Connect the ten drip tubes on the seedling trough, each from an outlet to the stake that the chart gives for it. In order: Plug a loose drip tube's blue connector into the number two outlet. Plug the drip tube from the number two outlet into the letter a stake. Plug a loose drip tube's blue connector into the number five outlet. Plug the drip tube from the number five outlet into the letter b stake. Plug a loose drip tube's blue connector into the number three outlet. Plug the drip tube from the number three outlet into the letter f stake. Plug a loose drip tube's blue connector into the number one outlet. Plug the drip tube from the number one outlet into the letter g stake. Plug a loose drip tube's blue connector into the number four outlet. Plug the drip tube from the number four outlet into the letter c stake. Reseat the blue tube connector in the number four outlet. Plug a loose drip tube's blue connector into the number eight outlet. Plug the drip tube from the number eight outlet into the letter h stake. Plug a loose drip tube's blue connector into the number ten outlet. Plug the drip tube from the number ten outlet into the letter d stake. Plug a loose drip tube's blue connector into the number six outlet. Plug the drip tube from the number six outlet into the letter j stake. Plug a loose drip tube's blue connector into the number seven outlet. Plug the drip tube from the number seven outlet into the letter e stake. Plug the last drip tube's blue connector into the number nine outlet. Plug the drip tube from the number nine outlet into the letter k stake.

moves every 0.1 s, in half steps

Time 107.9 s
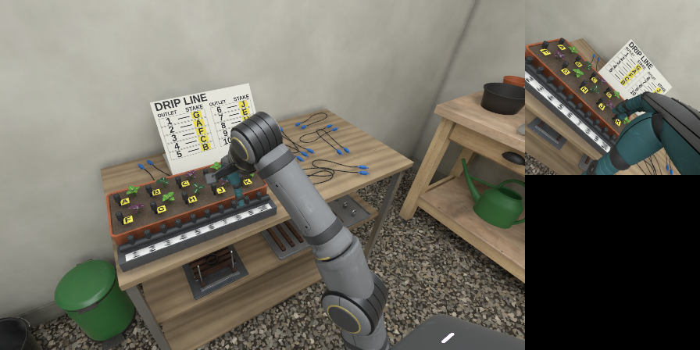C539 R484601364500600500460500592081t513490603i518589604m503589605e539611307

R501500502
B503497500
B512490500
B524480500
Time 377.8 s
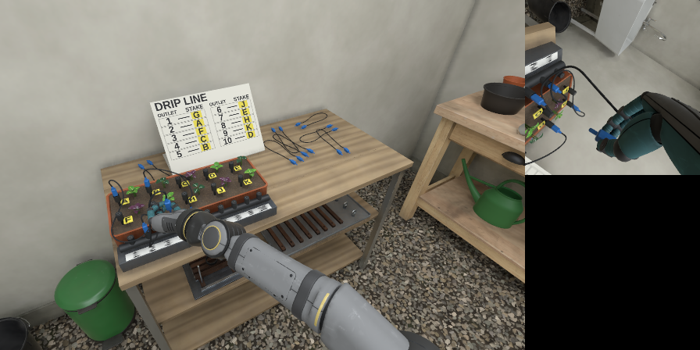C539 R446611361474528592404500473008t512528605i517548605m504549605e540591272

R501444502e503440503
R501450502e506442507
R500462500e506452507
R500474500
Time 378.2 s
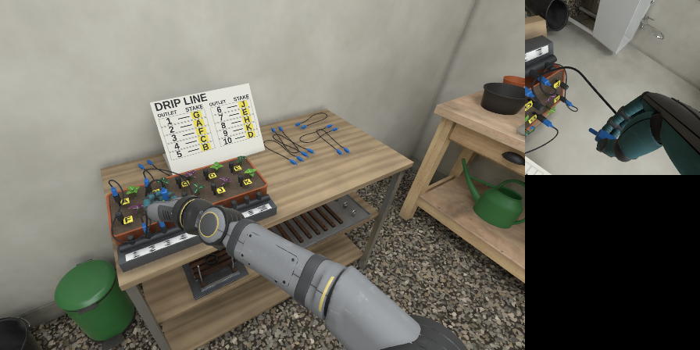C539 R446604361474528592404500473008t512528605i517548605m504549605e541583273

hold
hold
hold
hold
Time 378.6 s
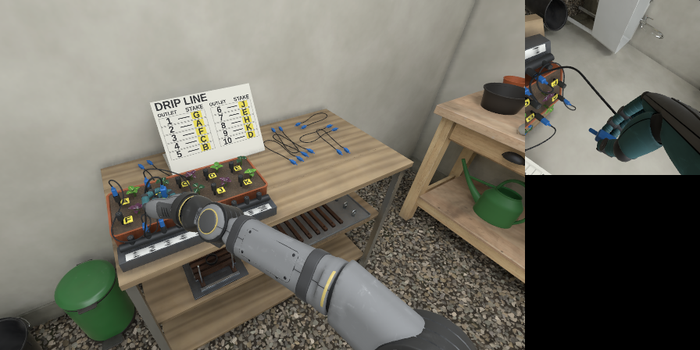C539 R446602361474528592404500473008t512528605i517548605m504549605e541581273

hold
B503501500
B514506500
B529513500
B542518500
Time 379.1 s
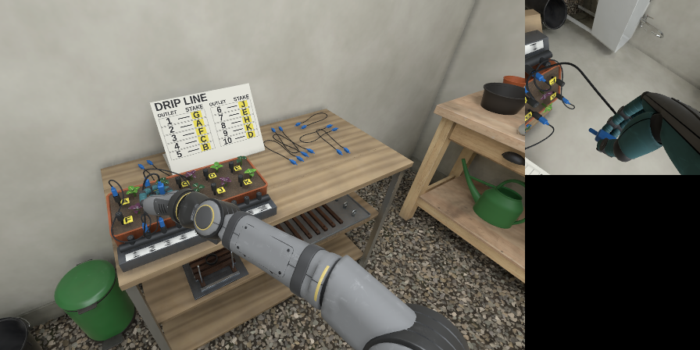C539 R443602364474528593404500473008t512528605i517548605m504549605e537581277

B547521501
B545520501
B536516500
B522509500
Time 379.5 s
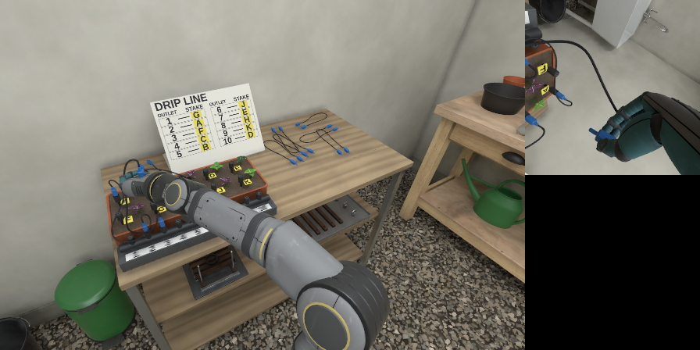C539 R427602378474528592404500473008t512528605i517548605m504549605e523581290

hold
hold
hold
hold
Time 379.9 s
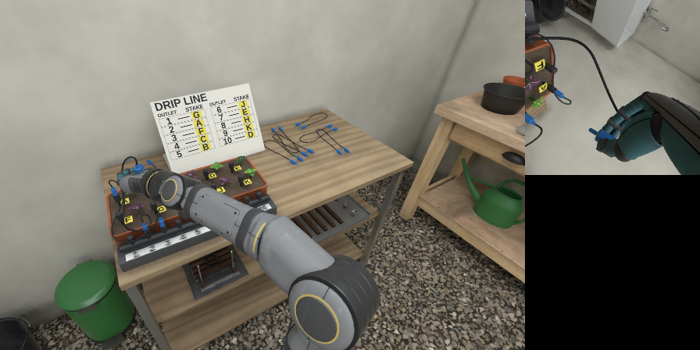C539 R426602379474528592404500473008t512528605i517548605m504549605e521581291

hold
hold
hold
R493492510
R483484520
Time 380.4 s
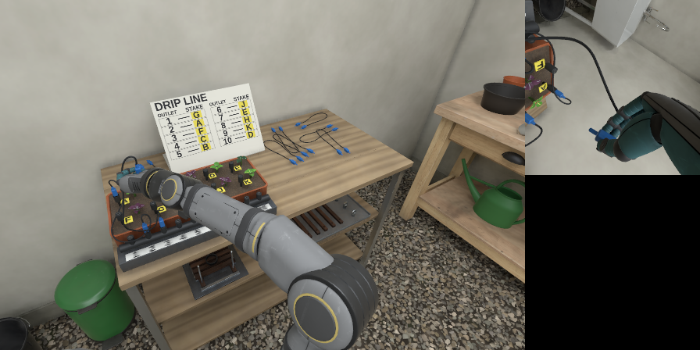C539 R426602379474528592404500473008t512528605i517548605m504549605e521581291

R469474536
R456468548
R442462559
R431460564
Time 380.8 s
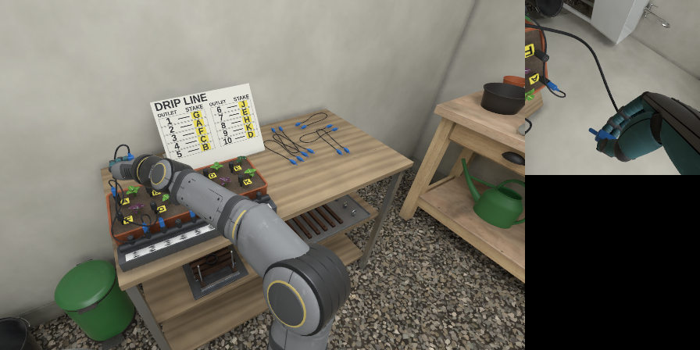C539 R419597387474529592404500473008t512528605i517548605m504549605e514581295

R422476562
R416500556
R413534544
R415560529
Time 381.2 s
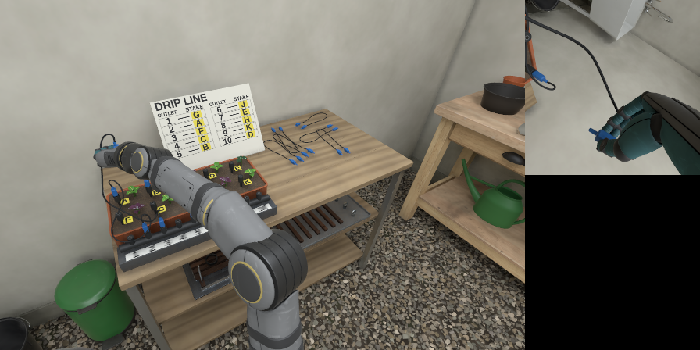C539 R407597395474528592404500473008t512528605i517548605m504549605e502584304

R428580509
R445594489
R463602473
R475604464
